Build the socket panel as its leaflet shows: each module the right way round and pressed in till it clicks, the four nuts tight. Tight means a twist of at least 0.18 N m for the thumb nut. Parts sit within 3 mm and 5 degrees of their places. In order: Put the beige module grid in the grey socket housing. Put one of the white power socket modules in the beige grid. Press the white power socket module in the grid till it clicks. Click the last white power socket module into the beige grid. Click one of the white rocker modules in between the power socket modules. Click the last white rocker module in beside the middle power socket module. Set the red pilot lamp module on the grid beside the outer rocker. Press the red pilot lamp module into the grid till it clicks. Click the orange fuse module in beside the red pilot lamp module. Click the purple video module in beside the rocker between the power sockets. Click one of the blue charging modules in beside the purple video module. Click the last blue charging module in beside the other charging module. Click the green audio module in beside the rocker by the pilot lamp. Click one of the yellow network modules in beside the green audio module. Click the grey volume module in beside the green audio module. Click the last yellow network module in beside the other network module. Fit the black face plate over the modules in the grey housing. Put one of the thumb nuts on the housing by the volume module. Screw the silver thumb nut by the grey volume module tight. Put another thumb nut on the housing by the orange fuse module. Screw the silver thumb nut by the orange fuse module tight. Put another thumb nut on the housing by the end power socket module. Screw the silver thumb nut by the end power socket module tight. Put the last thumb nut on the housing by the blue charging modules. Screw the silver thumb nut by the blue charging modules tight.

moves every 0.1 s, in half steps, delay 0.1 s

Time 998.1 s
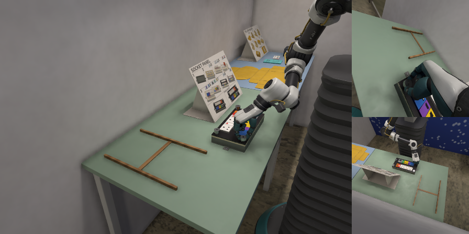C529 R561634444499600499400499497007t515530624i517561625m507544570r490542563l478541557e634570508

Rt501494500i498506500
Rt499494500i499506500
Rt493497500i505503500
Rt487502500i512498500
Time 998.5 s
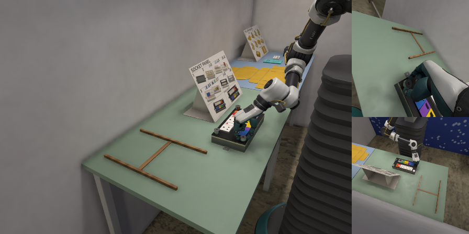C529 R561634444498600499400498497015t516525624i515566625m507544570r490542563l478541557e634570508

Rt485507500i515494500
Rt490508500i510492500
Rt499510500i502491499
Rt507513499i494487497
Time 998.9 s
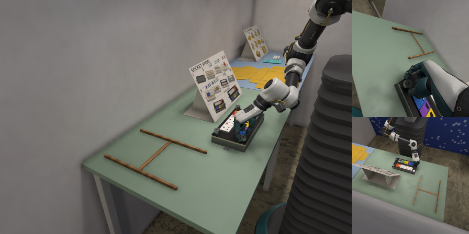C529 R561634444498600499400498497006t500531625i531560626m507544570r490542563l478541557e634570508

Rt512515498i492485495
Rt512509499i493489496
Rt513509498
Ri494489495
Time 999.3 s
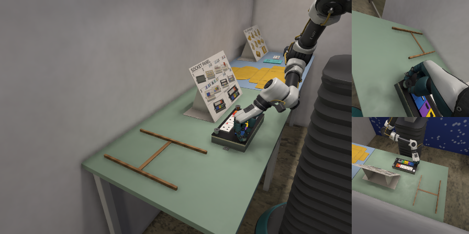C529 R561634444498600499400498497002t503534625i527558626m507544570r490542563l478541557e634570508

Rt513511497i494489495
Rt513512496i494488494
Rt513513495i494487494
Rt513515495i495486494
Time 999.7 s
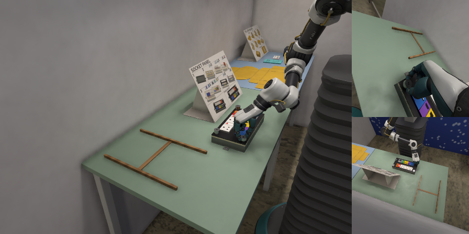C529 R561634444498600499400498497007t508531625i523561626m507544570r490542563l478541557e634570508

hold
Rt510517495i499485495
Rt504500499i498501500
Rt503497499i498504500
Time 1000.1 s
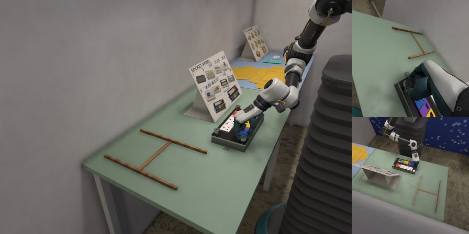C529 R561634444498600499400498497010t514528625i517562626m507544570r490542563l478541557e634570508

Rt502496499i498505499
Rt497498500i503503500
Rt489501500i509500500
Rt485505500i514495500
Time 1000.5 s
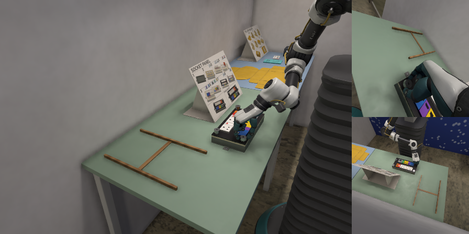C529 R561634444498600499400498497016t514525624i517567625m507544570r490542563l478541557e634570508

Rt486507500i512493500
Rt495509500i505492499
Rt505512500i497489498
Rt512515498i493485495
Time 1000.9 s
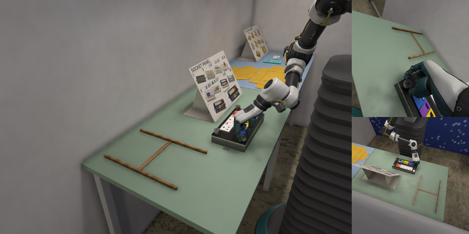C529 R561634444498600499400498497004t500533624i530559625m507544570r490542563l478541557e634570508

Rt513509499i493488496
Rt513509499
Rt513509498
Rt513510497i494489495
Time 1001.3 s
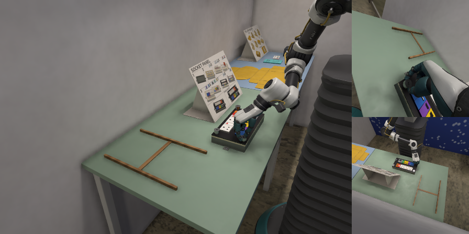C529 R561634444498600499400498497002t503534625i527558625m507544570r490542563l478541557e634570508

Rt514511496
Rt514512496i494488494
Rt514513496i494487495
Rt514514496
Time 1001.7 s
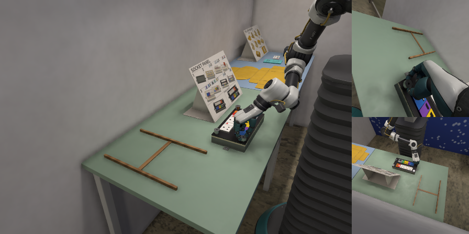C529 R561634444498600499400498497006t506531624i522560625m507544570r490542563l478541557e634570508

Rt514515495
Rt510515496i500486495
Rt509509498i500492497
Rt508499500i498502499
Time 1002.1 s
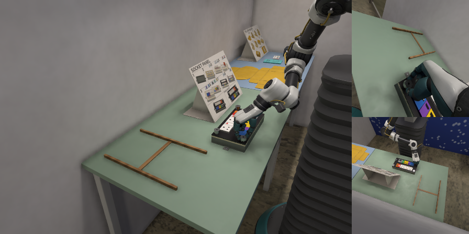C529 R561634444498600499400498496008t508529624i517562625m507544570r490542563l478541557e634570508

Rt509495500i498506500
Rt506496500
hold
Rt499499500
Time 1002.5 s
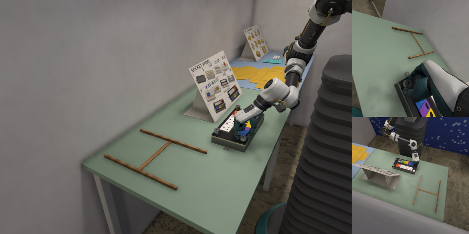C529 R561634444498600499400498497016t516525624i515567625m507544570r490542563l478541557e634570508

hold
Rt500501500
Rt500501500m500500502r500499502l500499502
Ri500501500r500499503l501498502
Rt499501500i500498500m500499504r500499503l501499502
R500500498t499504500i500495500
hold
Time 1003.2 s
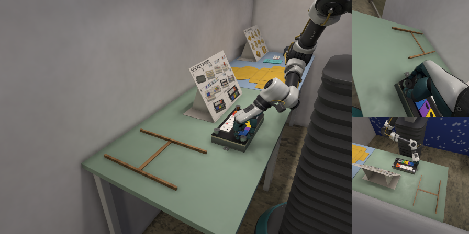C529 R561634444498600499400498497014t515526624i515567625m507544573r490541566l479539559e634570508

Rt500501500i500495500
Rt500502499i500497499
Rt501513497i502486496m500500498r500500498l500500498
Rt502525492i504477491m500500497r500500497
R501498496t503529489i505472488m500500497l500500497
Ri505473488m500500497r500500497
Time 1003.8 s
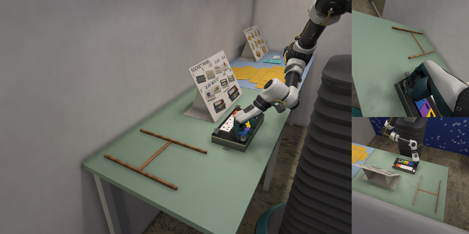C529 R561634444499600499400498497009t514529624i515563625m507543572r490540564l479539558e634570508

Rt504528489i505472487m500500497r500500497l501500498
Rt504527490i504473488m500500497l501501498
Rt503519494i502480493m500500497r500500497l501501498
Rt503513497i501487496m500500497l500500498
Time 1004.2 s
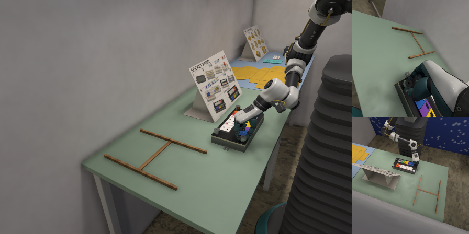C529 R561634444498600499400498497009t514529624i515562625m507543569r490540561l480540555e634570508

Rm500500497r500501497l500500498
Rm500500497l500500498
Ri502487496m500500497r500501498
Rm500501498r499501498l500501499
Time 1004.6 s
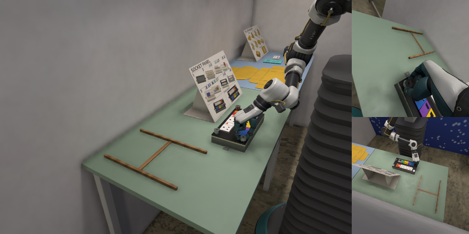C529 R561634444498600499400498497010t514528624i515563625m507544565r490541558l479540552e634570508

hold
hold
R501498496500506500500m499501499r500501499l500501499
R501498496500512500500
R501498496500516500500
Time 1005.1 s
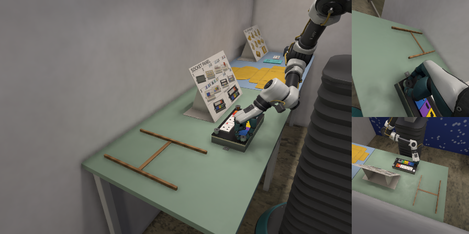C529 R561634444499600499400499499010t514528624i515563625m506545563r490542556l478542551e634570507

R501498496500516500500t504517495i502484495
R501498496500516500500t505520494i503481494
R501498496500516500500t506523493i504479492
R501498496502516500500t507525491i505476490
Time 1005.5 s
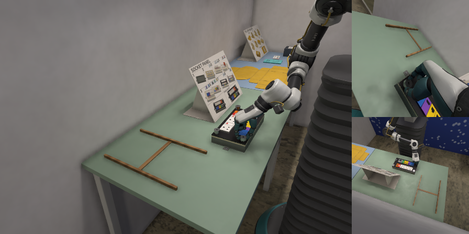C529 R561634444499600499400499510010t513529624i515563625m506545563r490543556l478542551e636573504

R501498494500516500500t507527490i505473489
R499498494500516500500t507528489i502472487
R499498494500516500500t508528489i499472487
R501498496500516500500t511528489
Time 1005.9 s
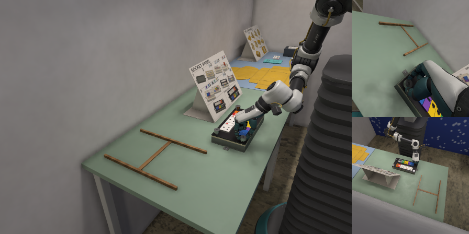C529 R561634444498600500402499520009t511529624i516562625m506545563r490543556l478542551e638576500

R501498496500516500500
R499498496500516500500
R499498494500516500500
R499496494500516500500t512528489i503473488
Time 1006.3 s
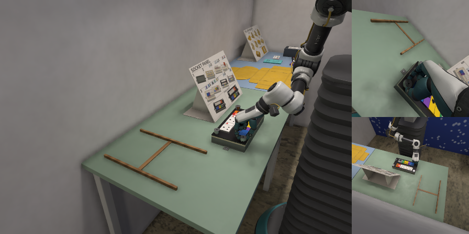C529 R561634444498600500405499530008t511530624i518562625m506545563r490543556l478542551e639578497

R499496494500516500500
R497496493500516500500
R497496493500514502500t514528489i505474489
R499496494500512502500
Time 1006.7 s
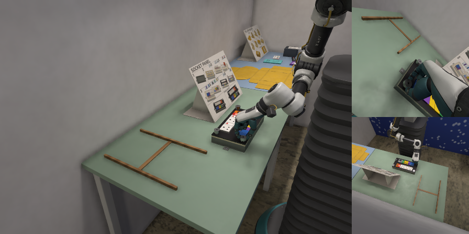C529 R561634444499600500408499540008t510530624i515561625m506545562r490543556l478542551e639580493

R500496492498510500500
R498496491498508500500
hold
R498496491500506502500t515528488
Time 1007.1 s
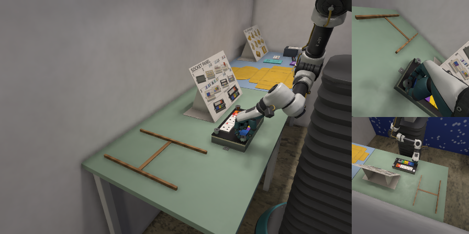C529 R561634444499600500411499545008t511530624i515562625m506545562r490543556l478542551e639581492

R498496491500506500500
R498496491500506500500
R498496491500506500500
R498496491500506502500t516528488
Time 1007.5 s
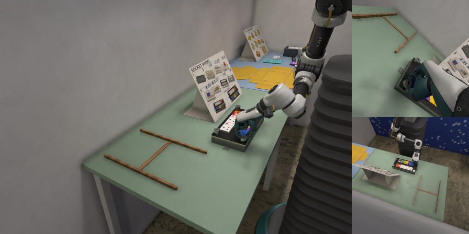C529 R561634444499600500412499547008t511531623i515562625m506545562r490543556l478542551e639581490

R498496491498506502500
R498496491498506502500
R498496491498506500500
R496496491500506500500
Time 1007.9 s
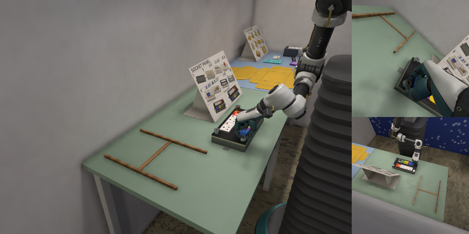C529 R561634444498600500414498550008t511531623i515562625m506545562r490543556l478542551e639582490

R496496491500506500500t517528488i505475489
R496496491500506502500
R496496491498508502500
hold
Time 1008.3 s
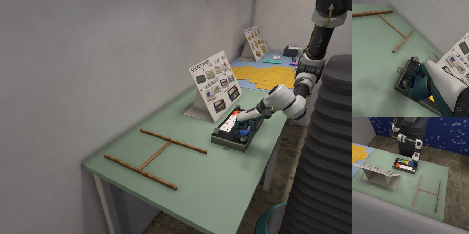C529 R561634445498600500415498553008t512530623i515562625m506545562r490543556l478542551e639582488

R496496491498506500500
R496496491500506500500
R496496491500508502500
hold
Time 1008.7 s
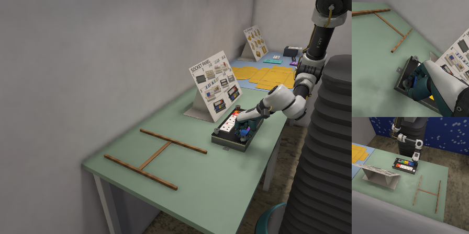C529 R561634445499600500417499556008t512530623i515562625m506545562r490543556l478542551e638583488

R496496489498506502500
R496496489498506500500
R496496491498508500500
hold
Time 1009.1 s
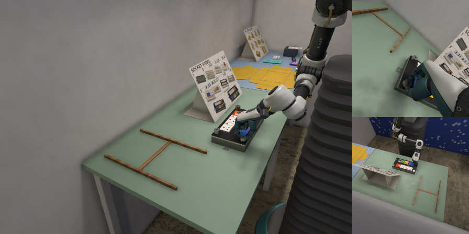C529 R561634445499600500419499559008t512531623i515562625m506545562r490543556l478542551e638583487

R496496491500506502500
R496496491500506502500
R501498496500500500500
hold
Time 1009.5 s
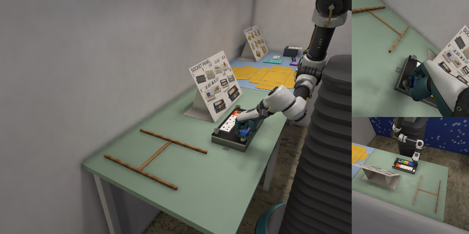C529 R561634445498600500421499562008t512531623i516562625m506545562r490543556l478542551e638584486

hold
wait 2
R501498496500500500500
hold
hold
